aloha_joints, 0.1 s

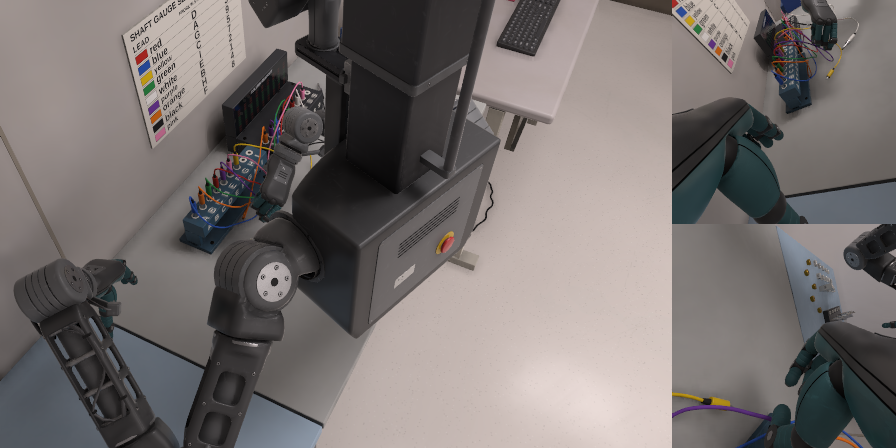R joints 35 41 -55 126 80 -65 -81, 354 2 101, 39 38 -84, -71 71 -1, 12, tips 17 28 106, 18 66 108, 6 44 74, -10 40 66. L joints -34 42 65 140 101 -101 -33, 254 397 228, -1 0 -100, -64 77 0, 96, tips 15 12 123, 21 -106 124, 4 -106 125, -13 -107 122. Torso joints 382. Base. Camera -414 559 1148, 45 -47 -76, -70 -71 3
[-0.601, 0.728, 1.142, 2.450, 1.761, -1.759, -0.572, 1.00, 0.015, 0.012, 0.123, 0.021, -0.106, 0.124, 0.004, -0.106, 0.125, -0.013, -0.107, 0.122, 0.620, 0.721, -0.959, 2.205, 1.394, -1.140, -1.414, 0.12, 0.017, 0.028, 0.106, 0.018, 0.066, 0.108, 0.006, 0.044, 0.074, -0.010, 0.040, 0.066, 0.382, 0.000, 0.000, 0.000]

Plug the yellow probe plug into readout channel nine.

[-0.602, 0.728, 1.142, 2.451, 1.761, -1.759, -0.572, 1.00, 0.015, 0.012, 0.123, 0.021, -0.106, 0.124, 0.004, -0.106, 0.125, -0.013, -0.107, 0.122, 0.575, 0.728, -0.961, 2.148, 1.490, -1.102, -1.692, 0.12, 0.017, 0.027, 0.107, 0.018, 0.066, 0.108, 0.006, 0.044, 0.074, -0.010, 0.040, 0.066, 0.382, 0.000, 0.000, 0.000]
